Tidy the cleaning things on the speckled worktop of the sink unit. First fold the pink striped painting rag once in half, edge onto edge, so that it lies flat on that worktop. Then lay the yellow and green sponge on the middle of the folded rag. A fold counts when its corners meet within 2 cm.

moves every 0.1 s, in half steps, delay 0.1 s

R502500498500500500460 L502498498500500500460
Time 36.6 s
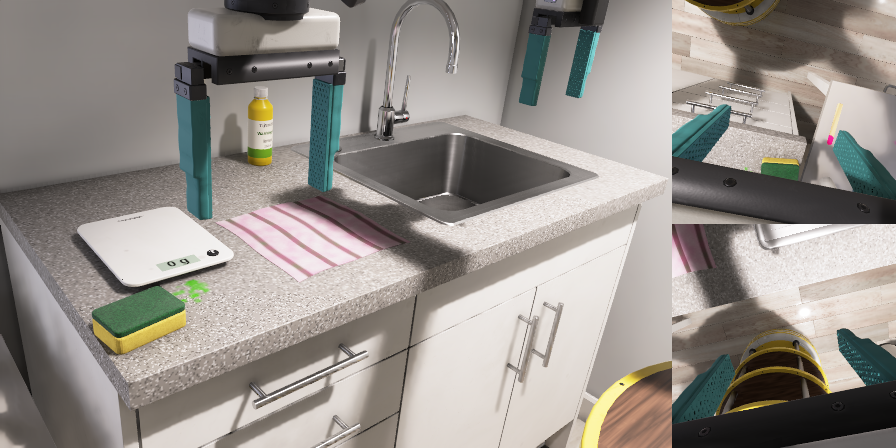C526 R584550473500600500578500563110e648476412 L488554370500600500422500437110e567475332

R488508500500490500460 L504506517500510500460
R467520502500474500460 L508518547500526500460
R445536505502458500500 L512530578500540502500
R428548506502444500460 L513540599502552502460
R423554506502438500460 L513546609502558502460
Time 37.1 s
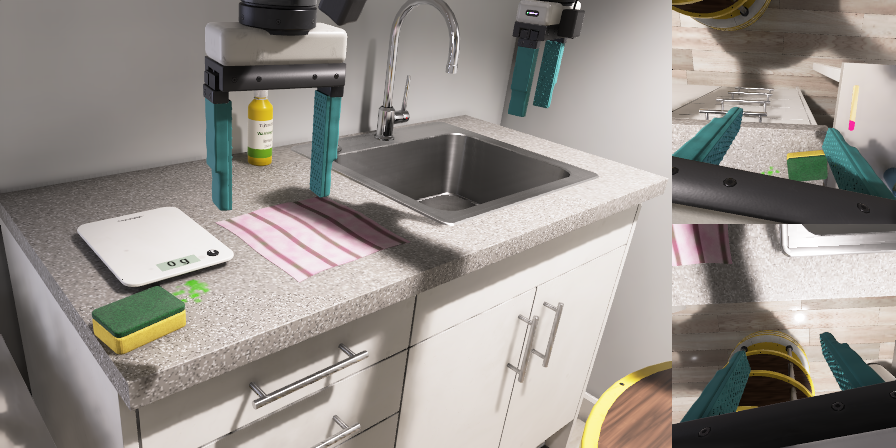C526 R574556474500600500561499580065e643478416 L490559383499600500410499457075e564476335

R421556505502438500468 L513546611500560502460
R423558504502438502500 L515548611500560502477
R425560504502438502500 L515552609502560502500
R428562506502438502500 L516554607502560502500
R431566505502438500500 L514556605502558502500
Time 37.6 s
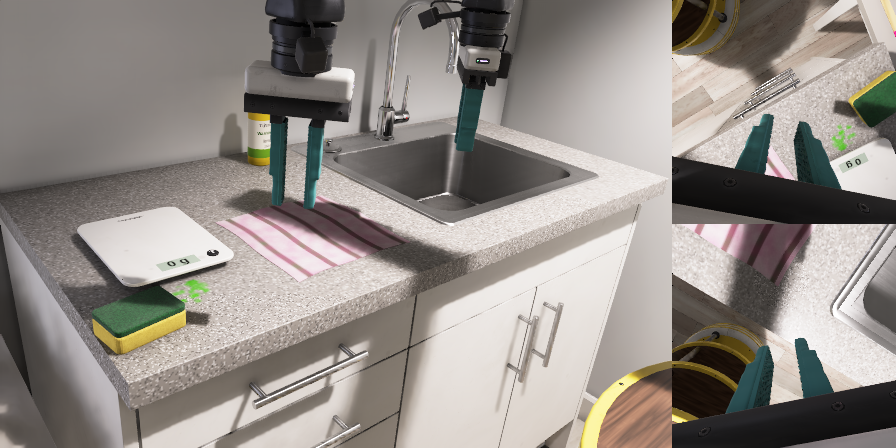C526 R552573475500600501504499600025e628487427 L493573414498600500401498513024e553482348

R435570503502438500500 L514562603502558502500
R441576502502436502500 L513570599502560502500
R453574504502442502500 L511572582502554502500
R467568502502450502500 L509570564502546502500
R482554500502462502500 L507558539502538500500
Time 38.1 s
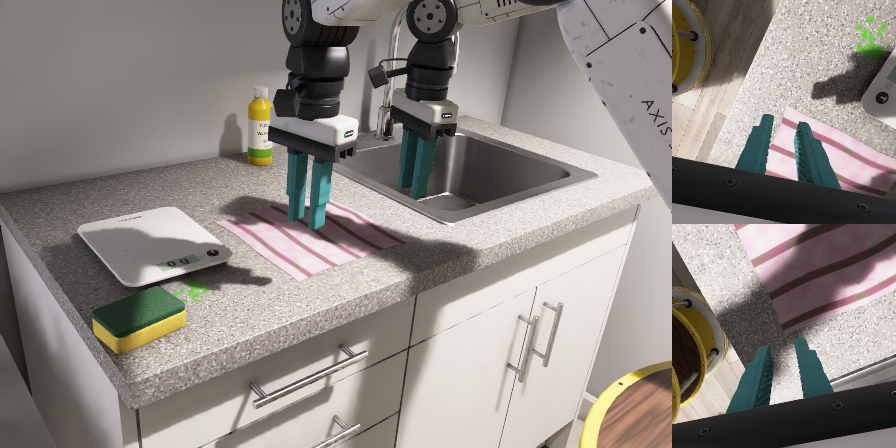C526 R536593477499600502449498586025e614500437 L496592440498600502422497562024e542495365

R492540499502472500500 L505546521502528500500
R498522500502484500500 L503528506502514502500
R502508498
R502500498 L502498498500500500500
hold
